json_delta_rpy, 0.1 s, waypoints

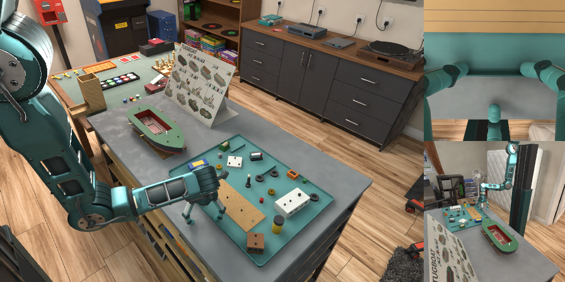R 383 -40 860, 0 0 -100, -50 -86 0, 74, tips 0 -46 152, 39 23 152, -39 22 153. Base. Camera 64 -465 1586, 50 60 -63, 76 -65 0

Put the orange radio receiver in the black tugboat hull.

{"arm": {"position": {"x": -40.9, "y": -1.0, "z": 0.1}, "rotation": {"roll": 0.0, "pitch": 0.2, "yaw": 0.5}, "thumb": {"thumb_x": 0.0, "thumb_y": 0.9, "thumb_z": -0.3}, "index": {"index_x": -0.5, "index_y": -0.2, "index_z": 0.8}, "middle": {"middle_x": -0.2, "middle_y": 0.3, "middle_z": 0.0}}}
